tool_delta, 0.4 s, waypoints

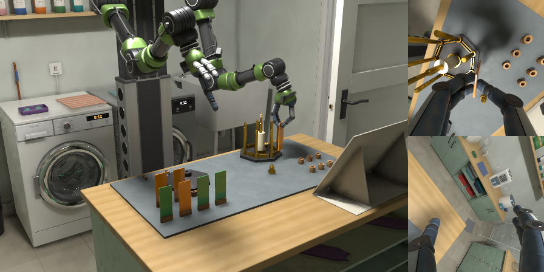R 20 279 1197, 40 59 -70, -7 -74 -67, 126, tips 0 -75 146, 12 74 147, -12 74 147. L 316 552 1756, -10 99 6, 84 12 -54, 0, tips 0 8 144, 12 -7 146, -12 -8 146. Base. Camera 1573, -1 32 95, 100 2 0

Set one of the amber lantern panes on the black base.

R499500500i500500500m500500500 L504496503500500500501t500481489i500515492m500515492 B500500500
